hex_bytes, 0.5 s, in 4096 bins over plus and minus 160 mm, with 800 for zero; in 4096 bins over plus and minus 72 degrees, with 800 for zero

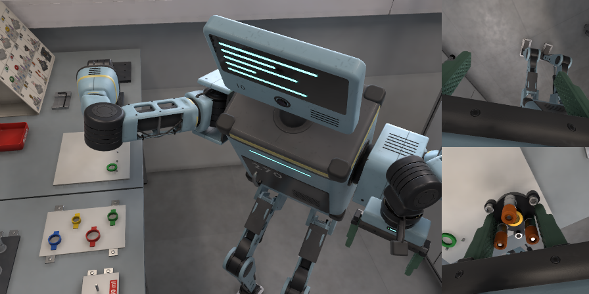R -344 887 1104, 1 100 0, 15 0 99, 49. L 340 707 484, 0 100 0, -85 0 53, 110. Base. Camera 951, 2 66 75, 100 -3 0

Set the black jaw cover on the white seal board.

7F57E6A177F88017F7A47800800800800800800000800800800
